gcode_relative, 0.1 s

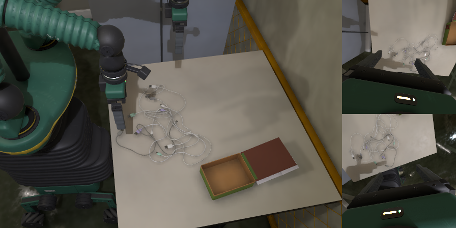R 397 -212 1089, 0 0 -100, 0 -100 0, 110. L 584 85 1103, 0 0 -100, 0 -100 0, 110. Base. Camera 502 -758 1809, 5 59 -81, 100 -6 2

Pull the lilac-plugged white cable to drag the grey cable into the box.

T1 G91 G1 X0.0 Y-0.3 Z0.0
T2 G91 G1 X-0.1 Y-0.4 Z0.1
M100 (base) 22.3 14.7 0.0
